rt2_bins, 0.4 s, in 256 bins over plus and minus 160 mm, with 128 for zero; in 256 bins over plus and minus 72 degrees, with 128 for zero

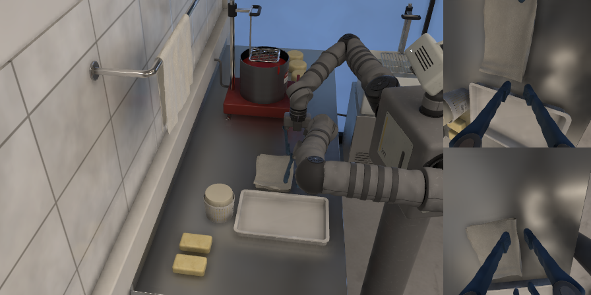R 290 -378 55, 2 8 -100, -97 24 0, 32. L 343 -197 63, 31 -10 -95, -90 29 -33, 30. Camera 731 1034 1168, -9 -80 -60, -99 12 -2

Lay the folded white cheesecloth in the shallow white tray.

0 136 126 143 127 132 169 189 146 190 182 136 152 129 187
